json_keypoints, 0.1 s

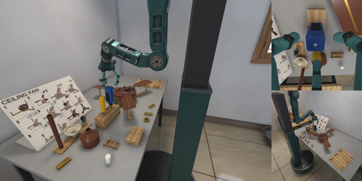R 367 -28 967, 0 0 -100, -85 53 0, 72, tips 0 -45 153, 38 22 153, -38 22 153. Base. Camera -65 596 1249, 34 -85 -41, -93 -36 -3
{"arm": {"points": [366.7, -28.5, 1086.6, 405.7, -52.5, 966.5, 327.5, -4.1, 966.6], "thumb": [0.0, -44.9, 152.9], "index": [38.0, 21.9, 152.6], "middle": [-38.1, 22.0, 152.7]}, "base": [0.0, 0.0, 0.000]}

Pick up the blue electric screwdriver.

{"arm": {"points": [367.2, -28.0, 1086.8, 405.5, -51.9, 966.7, 328.4, -3.9, 966.9], "thumb": [0.0, -44.7, 152.8], "index": [38.4, 21.7, 153.0], "middle": [-33.2, 19.8, 152.8]}}
